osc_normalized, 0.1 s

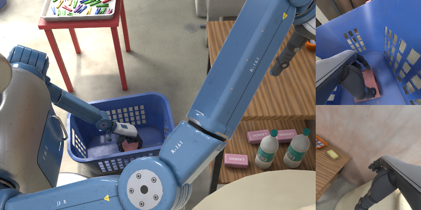R 862 24 1228, 0 0 -100, 100 0 0, 136, tips 21 -16 175, 30 148 177, 6 149 178, -18 150 173, -40 147 146. L 288 515 71, 2 -23 -97, -94 -34 6, 48, tips 16 -19 177, 30 -113 178, 9 -62 96, -14 -59 85, -30 -57 77. Camera 538 -541 1830, -4 61 -79, 100 1 -5

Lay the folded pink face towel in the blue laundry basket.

[0.000, 0.000, 0.000, 0.000, 0.000, 0.000, -1.00, 0.000, 0.000, 0.000, 0.000, 0.000, 0.000, 0.000, 0.000, 0.000, 0.000, 0.000, 0.000, 0.000, 0.000, 0.000, 0.000, 0.000, 0.000, 0.000, 0.000, 0.000, 0.29, 0.000, 0.000, 0.000, 0.000, 0.000, 0.000, 0.000, 0.000, 0.000, 0.000, 0.000, 0.000, 0.000, 0.000, 0.000]
